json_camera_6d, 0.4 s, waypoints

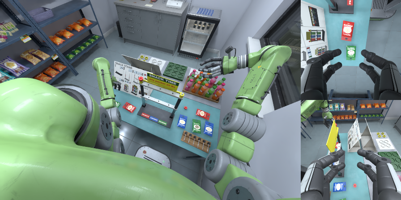R 298 -174 570, -74 0 67, 41 -78 46, 30, tips 19 -23 146, 18 23 147, -18 23 147, -18 -23 147. L -275 -66 778, 0 51 86, -40 79 -47, 45, tips 18 31 146, 18 -30 146, -18 -30 146, -18 30 146. Base. Camera 921, 0 -51 -86
{"right": {"position": [0.298, -0.174, 0.570], "rotation": [-0.525, -0.620, -0.583, 0.415, -0.785, 0.461], "gripper": 0.030, "thumb": [0.019, -0.023, 0.146], "index": [0.018, 0.023, 0.147], "middle": [-0.018, 0.023, 0.147], "ring": [-0.018, -0.023, 0.147]}, "left": {"position": [-0.275, -0.066, 0.778], "rotation": [0.918, 0.340, -0.203, -0.397, 0.789, -0.469], "gripper": 0.045, "thumb": [0.018, 0.031, 0.146], "index": [0.018, -0.030, 0.146], "middle": [-0.018, -0.030, 0.146], "ring": [-0.018, 0.030, 0.146]}, "base": [0.000, 0.000, 0.000]}

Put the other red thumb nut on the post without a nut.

{"right": {"position": [0.333, -0.133, 0.644], "rotation": [-0.791, -0.556, -0.256, 0.404, -0.788, 0.464], "gripper": 0.028, "thumb": [0.019, -0.022, 0.147], "index": [0.018, 0.022, 0.147], "middle": [-0.018, 0.022, 0.147], "ring": [-0.018, -0.022, 0.147]}, "left": {"position": [-0.274, -0.067, 0.779], "rotation": [0.918, 0.340, -0.204, -0.397, 0.788, -0.471], "gripper": 0.045, "thumb": [0.018, 0.031, 0.146], "index": [0.018, -0.030, 0.146], "middle": [-0.018, -0.030, 0.146], "ring": [-0.018, 0.029, 0.146]}, "base": [0.000, 0.000, 0.000]}
